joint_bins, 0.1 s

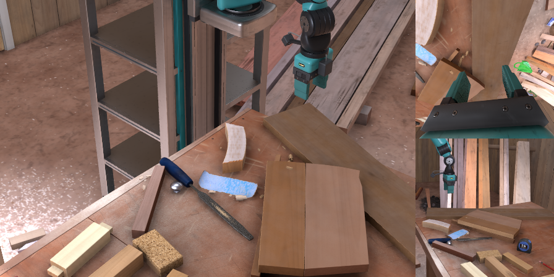R joints 22 30 123 0 27 -19, 583 -241 187, 0 0 -100, 4 100 0, 64. Torso joints 830. Camera 1390 -1536 1137, -54 60 -60, 74 67 0

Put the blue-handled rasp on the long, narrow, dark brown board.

139 134 121 128 128 118 155 128
